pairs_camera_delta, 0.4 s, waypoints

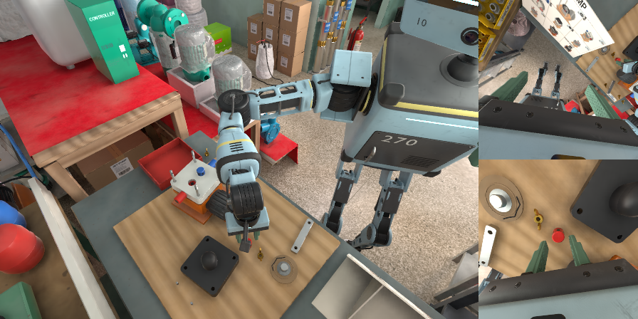R 25 231 743, 4 67 74, -99 14 -8, 40. L 424 8 369, 3 67 74, -96 -19 21, 110. Base. Camera 772, -3 -67 -74

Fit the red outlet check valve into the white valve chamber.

R: position x=+1 y=+21 z=+23 rotation rx=-0.6 ry=-1.3 rz=-1.6 | L: position x=+0 y=+0 z=+0 | base forward=+0 left=+0 turn_left=+0.0
